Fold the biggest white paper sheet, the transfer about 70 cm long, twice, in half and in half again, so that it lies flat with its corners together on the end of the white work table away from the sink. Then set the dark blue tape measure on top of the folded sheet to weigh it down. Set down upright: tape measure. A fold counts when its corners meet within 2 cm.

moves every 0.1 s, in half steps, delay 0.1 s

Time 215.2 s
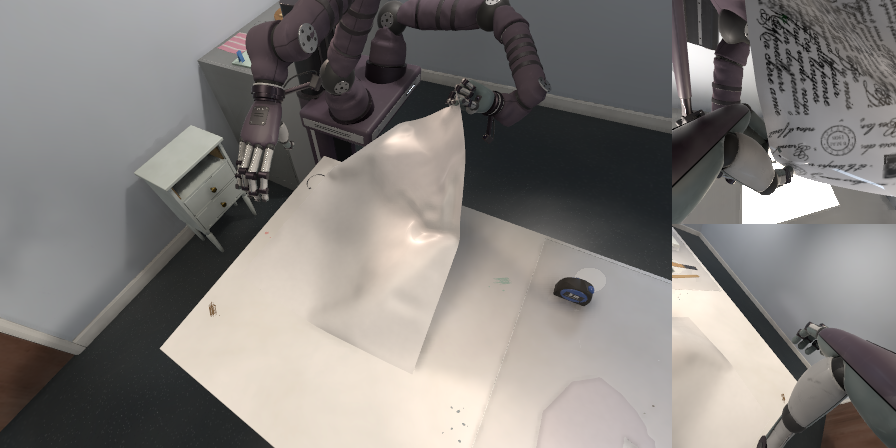C554 R453624376491599486477484404114t515452621i521633623m504633624r488631621l468632602e516565480 L560628424457443430583505445000t508465639i516455642m507462565r491464558l477465552e611630535

R499520524500506498500
R500538536502510496500
R500550546502512496500
R500558552504514497500
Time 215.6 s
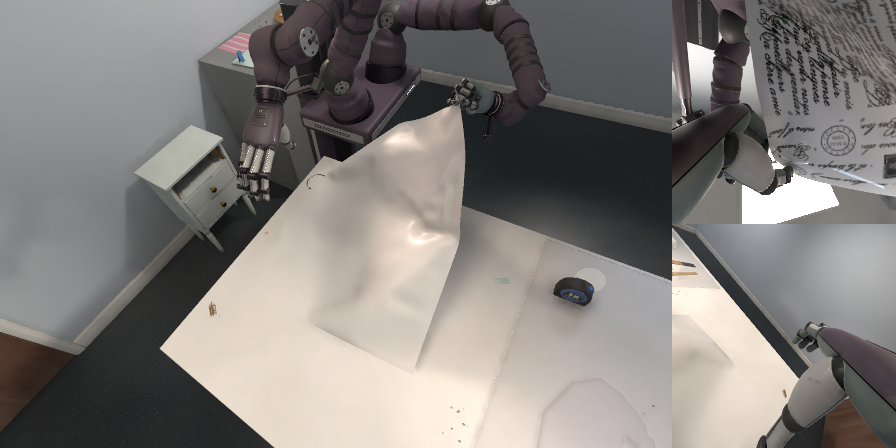C554 R453629380492599487473485405114t515452621i521633623m504634623r488634619l469634600e519565482 L560628424457443430583505445000t508465639i516455642m507462565r491464558l477465552e611630535

R501566557504518497500
R501574559504520497500
R501584559505520495500
R499590558505520495500
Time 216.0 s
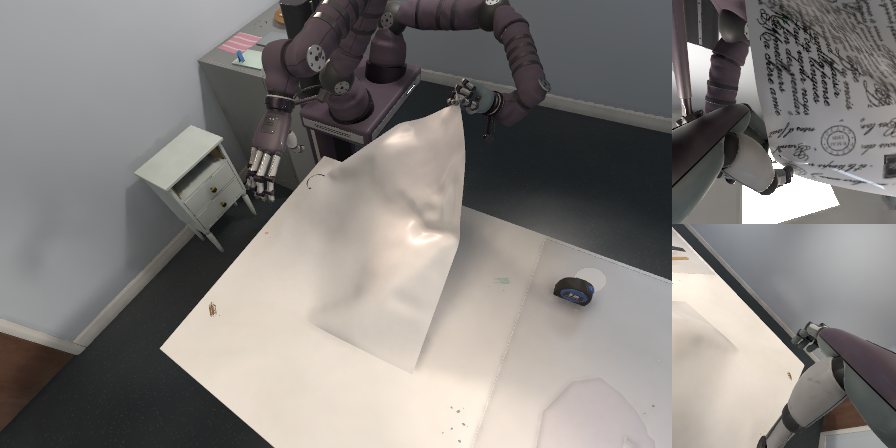C554 R454639388493599490464488407114t515452621i521633623m504634623r488634619l469634600e523567484 L560628424457443430583505445000t508465639i516455642m507462565r491464558l477465552e611630535

R499594556505522495500
R499598554505522495500
R500602552507522495500
R498604550505518495500
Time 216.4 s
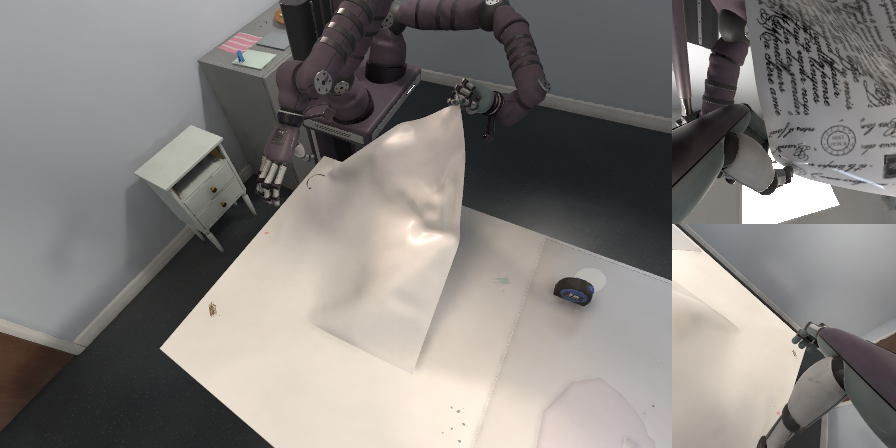C554 R454658399496600494451492413114t515452621i521633623m504634623r488634619l469634600e526569482 L560628424457443430583505445000t508465639i516455642m507462565r491464558l477465552e611630535

R496606548504512497500
R497606544502508498500
R499604540
R500600534500504498500
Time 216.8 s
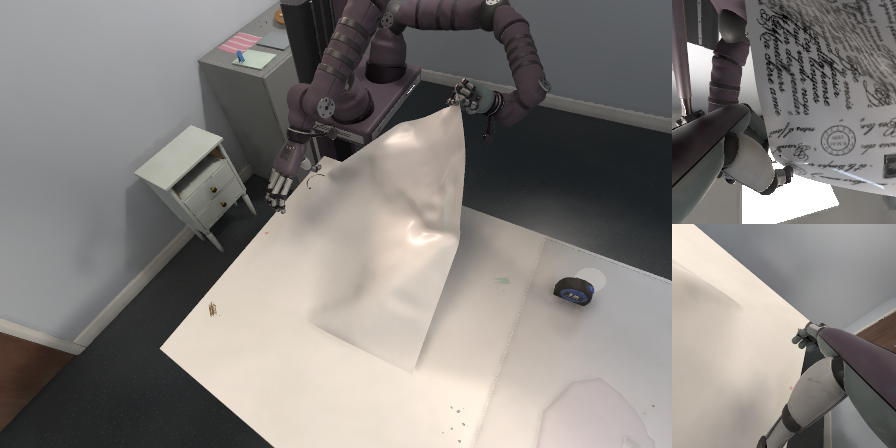C554 R453675406498600496444496417114t515452621i521633623m504634623r488634619l469634600e520567479 L560628424457443430583505445000t508465639i516455642m507462565r491464558l477465552e611630535

R498594532500504498500
R497590528
R497586524500504500500
R498580520
